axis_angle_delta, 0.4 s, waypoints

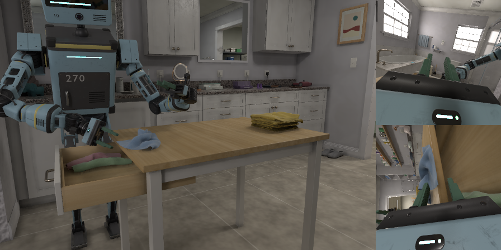R 575 38 766, 70 64 -31, 1 -44 -90, 45. L 519 290 996, 32 -88 34, -94 -34 0, 30. Base. Camera 1630 -150 1017, -87 45 -18, 46 89 -1

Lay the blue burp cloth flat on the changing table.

right position: 1.2 1.9 -1.6; rotation: -0.48 0.08 -0.87 0.1; gripper: 4.2
left position: 0.0 0.0 0.0
base: 0.0 0.0 0.0
